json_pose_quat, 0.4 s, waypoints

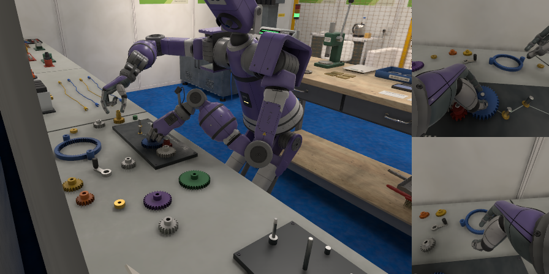R 539 -183 133, 19 53 -83, 94 -34 0, 23, tips 15 20 124, 15 73 125, 7 43 74, -10 40 66. L 449 -52 43, 18 -55 -81, -95 -31 0, 13, tips 15 -27 124, 15 -65 125, 6 -44 63, -10 -42 56. Camera 898 915 539, -53 -74 -42, -82 58 1
{"right": {"position": [0.539, -0.183, 0.133], "rotation": [0.169, -0.784, -0.547, -0.242], "gripper": 0.023, "thumb": [0.015, 0.020, 0.124], "index": [0.015, 0.073, 0.125], "middle": [0.007, 0.043, 0.074], "ring": [-0.010, 0.040, 0.066]}, "left": {"position": [0.449, -0.052, 0.043], "rotation": [0.179, 0.772, -0.558, 0.248], "gripper": 0.013, "thumb": [0.015, -0.027, 0.124], "index": [0.015, -0.065, 0.125], "middle": [0.006, -0.044, 0.063], "ring": [-0.010, -0.042, 0.056]}}

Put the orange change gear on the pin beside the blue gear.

{"right": {"index": [0.015, 0.074, 0.125], "middle": [0.007, 0.043, 0.073], "ring": [-0.010, 0.040, 0.065]}, "left": {"position": [0.460, -0.044, 0.070], "rotation": [0.178, 0.775, -0.553, 0.249], "gripper": 0.022, "thumb": [0.015, -0.021, 0.124], "index": [0.015, -0.073, 0.125], "middle": [0.006, -0.044, 0.071], "ring": [-0.010, -0.041, 0.062]}}
